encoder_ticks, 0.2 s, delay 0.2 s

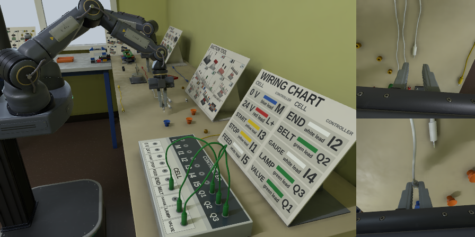R joints -40 73 -48 69 13 58 -75, 577 -106 834, 1 -26 -96, 99 -11 4, 11. L joints 22 57 49 72 -66 83 -59, 586 231 911, 1 12 -99, -100 3 0, 26. Torso joints 504. Base. Camera 364 -1171 1267, 23 88 -42, 97 -26 0
1597,2878,1504,2838,2201,2703,1193,11,2303,2695,2602,2862,1292,2989,1379,26,504,0,0,2048

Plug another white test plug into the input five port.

1665,2784,1581,2899,2298,2634,1091,0,2221,2726,2519,2864,1207,3020,1450,26,505,0,0,2048
